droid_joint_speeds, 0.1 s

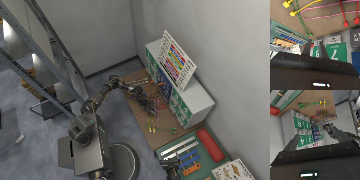R joints 78 56 -82 109 -40 16 70, 541 -171 319, 18 80 -57, -98 22 0, 110. L joints 52 51 -66 103 -43 -18 74, 580 230 152, 47 -47 -74, 71 70 0, 25. Torso joints 845. Base. Camera 378 -339 1643, 5 50 -86, 96 -26 -10

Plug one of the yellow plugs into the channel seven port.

[0.00, 0.00, 0.00, -0.01, 0.00, 0.00, 0.00, 0.00, 0.07, -0.17, -0.11, -0.29, -0.12, 0.51, -0.55, 0.78, 0.000, 0.000, 0.000, 0.00]
